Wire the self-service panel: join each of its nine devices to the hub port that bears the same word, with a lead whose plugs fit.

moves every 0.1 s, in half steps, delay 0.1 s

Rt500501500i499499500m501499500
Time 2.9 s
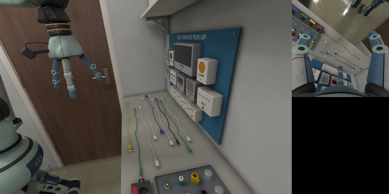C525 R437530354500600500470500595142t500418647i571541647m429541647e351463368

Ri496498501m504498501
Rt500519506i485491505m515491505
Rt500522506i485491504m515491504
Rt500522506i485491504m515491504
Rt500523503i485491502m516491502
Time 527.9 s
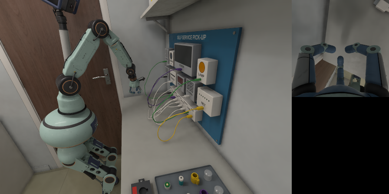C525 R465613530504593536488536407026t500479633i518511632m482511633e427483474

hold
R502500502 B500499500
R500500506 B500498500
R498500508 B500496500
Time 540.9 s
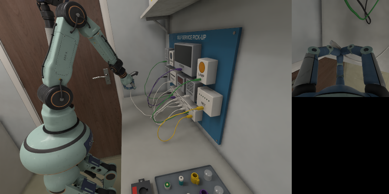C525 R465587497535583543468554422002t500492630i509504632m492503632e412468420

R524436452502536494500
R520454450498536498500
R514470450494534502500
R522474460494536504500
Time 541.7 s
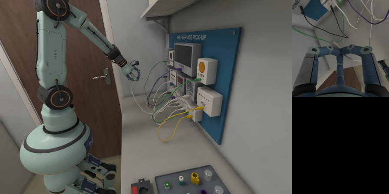C525 R478568480552583521435554446002t500492630i509504632m492503632e405463411

R568430509512528498500
R574430509514528500500
R576440507514526502500
R584460511512526502500
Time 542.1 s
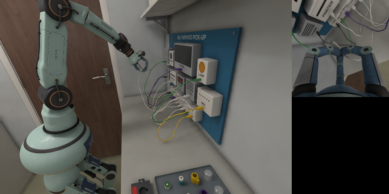C525 R495551483555582516423557470002t500492630i509504632m492503632e409465413

R592480515508524504500
R596494521506518504500
R592502521506512502500
R574510517
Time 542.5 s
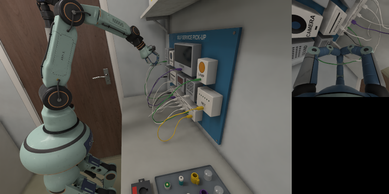C525 R513547486554583512418555485002t500492630i509504632m492503632e418470420

R550512514
R526506508
hold
hold
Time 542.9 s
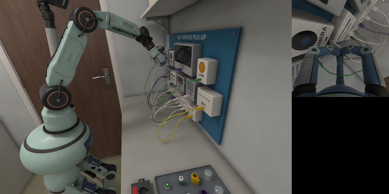C525 R525549489554583512418555488002t500492630i509504632m492503632e427476426

R498500500500500498500
hold
hold
hold
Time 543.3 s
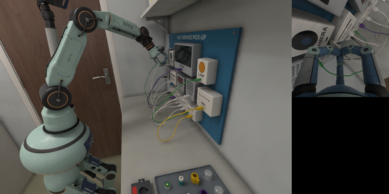C525 R525549489555583512418556488002t500492630i509504632m492503632e427476426

R504500502
R508500502
R508502502498500498500
R508502502
R508500504
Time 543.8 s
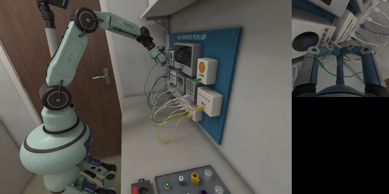C525 R526549490555582512419557487002t500492630i509504632m492503632e428477427

R506498502500498498500
R504500500
hold
hold
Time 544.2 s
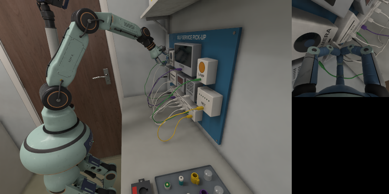C525 R527549490556582512419557486002t500492630i509504632m492503632e428477427

hold
R500498500
R502498498
R504498500
R506500500
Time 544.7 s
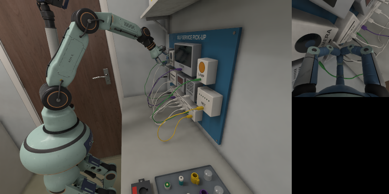C525 R528548490556582512419557486002t500492630i509504632m492503632e428477427

R506500500
R506500502
hold
hold
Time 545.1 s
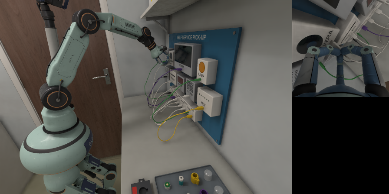C525 R529548490556582512419557486002t500492630i509504632m492504632e429478428

hold
hold
R504500500500500496500t500503498i491496494m509496494
R506500500502500492500m510496493
R504500500502500492500t500503498i490495493m510495493
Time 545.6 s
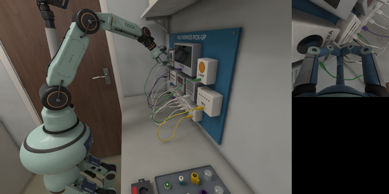C525 R529548490558580513421560487001t500493630i509504632m492504632e428477427

R504500500502500492500
R506500500502500492500
R508500500500500492500
hold
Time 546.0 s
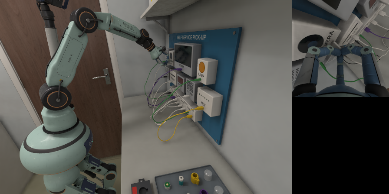C525 R529548490563577513424564487001t500493630i509504632m492504632e427477427

hold
R508500502t500504498i488494492m512494492
R510498504t500508494i483491486m517491486
R510498504t500509494i482491485m518490485
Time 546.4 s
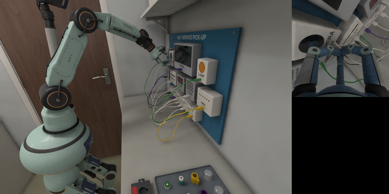C525 R530548490563576513425564487001t500494630i509505632m492505632e427477427

R512500504i482490485
R514500502
R516500502
R514502502
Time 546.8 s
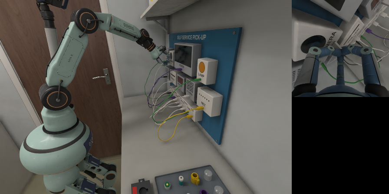C525 R531548491563577513425564487000t500495630i508505632m492505632e428477428

R512502502
R512500502
hold
Rt500508494
hold
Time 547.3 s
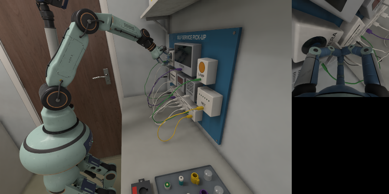C525 R531548491563577513425564487000t500495630i508506633m492505632e428478428

Rt500507495
R508502500t500506495i484490487m516490487
R504502500t500505496i485491488m515490488
R502502500i486491489m515491489
R498500500t500505497i486492490m514491490
R496500500t500504497m514492490
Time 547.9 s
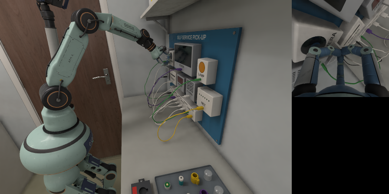C525 R531548491563576513425564487000t500494630i508505633m492505633e428477427

R496500500
R494500500t500506496
R494500500t500506496
hold
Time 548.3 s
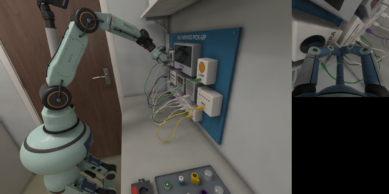C525 R530548491563576513425565487000t500493631i508503634m492503634e427477427

hold
Ri487494490m513494490
Rt500503497i491497492m509496492
Rt500497500i498501497m501501497
Rt500493501i504504499m496504499
Ri504505500m495505500
Ri505504500
Ri502502500m498502500
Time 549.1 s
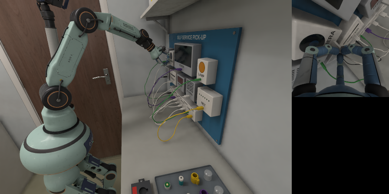C525 R529548491563576513425565487011t500486632i511506633m488506633e427477427

hold
R498498498
R492492498
R486484498
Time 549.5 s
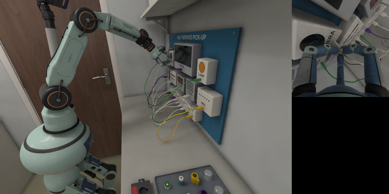C525 R529547490563576513425565487013t500486632i513508632m487508632e426476426

R476476498
R466468496
R458466494
R460468494
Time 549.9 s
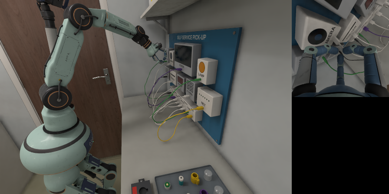C525 R522541489563576513425565487013t500486632i513508632m487508632e421472423

R474482494
R492494498
hold
hold
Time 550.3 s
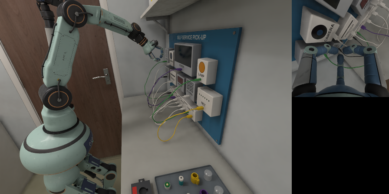C525 R519538489563576513425565487013t500486632i513508632m487508632e418470421

R476488496t500493500i505503500m495503500
R452474492t500482502i515509501m484509501
R436466487500504500500t500480507i525514514m475514514
R432468479500508500500t500466514i526515513m474515513
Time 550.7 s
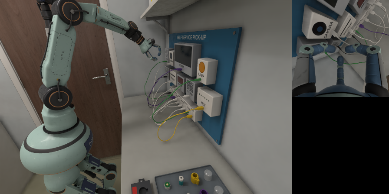C525 R510534487564576513425565488045t500470635i526516637m473516637e412467417

R432472469500512500500t500467511i531517509m469518509
R434476457500514500500t500465506i534519503m467519503
R438484445500516502500t500475501i523513501m478513501
R441490432500516502500t500484500i515509499m485508499
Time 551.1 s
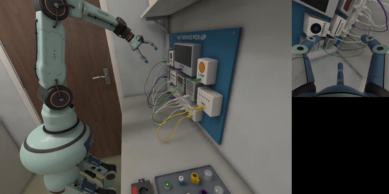C525 R495529477565576507424565496133t500427648i566538648m435538648e402462406

R449496424498516502500
R455502420498516502500t500494499
R461504416500516502500
R467504418500516502500t500499499
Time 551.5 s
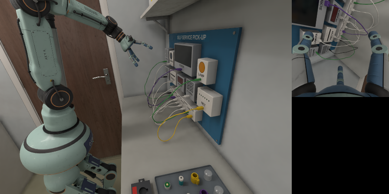C525 R486529460565576499424565505142t500417647i572541647m429541647e392460394

R473506416498518500500
R477510416498518500500
R481512416498516502500
R483512414498516502500
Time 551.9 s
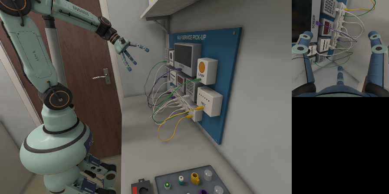C525 R481530443565576492425565513142t500418646i572541647m429541647e385460387

R487514414500516500500
R489514414500516500500
R491514414498516502500
R493516414498518500500
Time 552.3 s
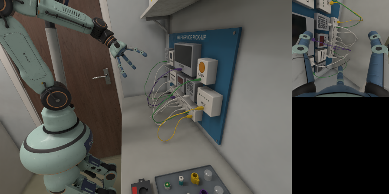C525 R478534421563576484427565523142t500418646i572541647m429541647e372461382

R493516416498518500500
R493516418500516500500
R493516414500516500500
R493516414498516500500
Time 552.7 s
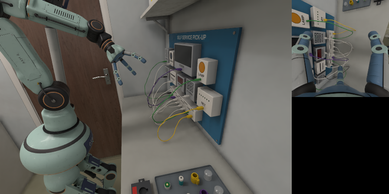C525 R477537402560576476431565532142t500418646i572541647m429541647e362462387

R495516416498516500500
R497516416498516500500
R497516422498516500500
R497514430500514500500
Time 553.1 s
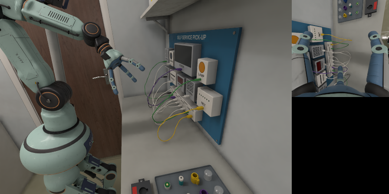C525 R477541383557576469435565539142t500418646i572541647m429541647e360462396

R497510440500512500500
R498508452498510500500
R498506466498506500500
R498504478498504500500
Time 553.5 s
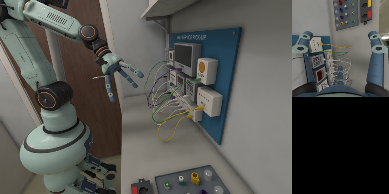C525 R476543372555576465438565544142t500418646i572541647m429541647e362462402

R500502488
hold
hold
hold
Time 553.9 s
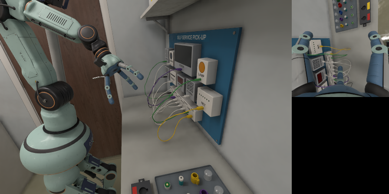C525 R476543371554576464438565544142t500418646i572541647m429541647e363462403

hold
hold
hold
hold
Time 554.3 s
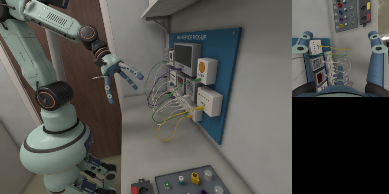C525 R476543371554576464438565544142t500418646i572541647m429541647e363462403

hold
hold
hold
hold
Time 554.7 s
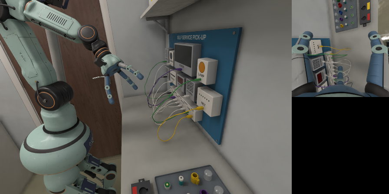C525 R476543371554576464438565544142t500418646i572541647m429541647e363462403

done
